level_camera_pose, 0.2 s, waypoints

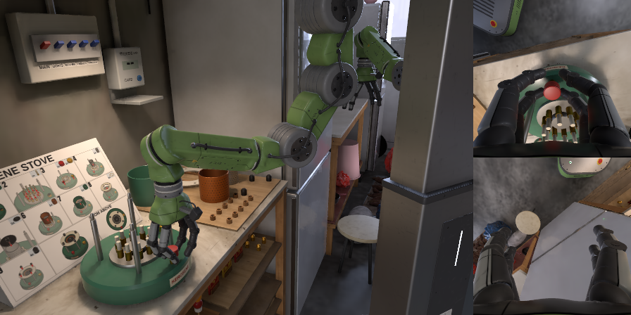R 499 271 1382, 0 100 0, -91 0 -41, 126, tips 18 -74 147, 18 74 147, -18 74 147, -18 -74 147. L -158 456 671, 0 100 0, -65 0 -76, 19, tips 19 17 147, 18 -17 147, -18 -18 147, -18 19 147. Base. Camera 542, -1 33 95, 100 4 0
R625568596500600500409500459126t500500500i500500500m500500500r500500500 L461614418500600500435500424019t500500500i500500500m500500500r500500500 B500500500

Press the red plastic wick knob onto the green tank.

Lm500530486r500469486
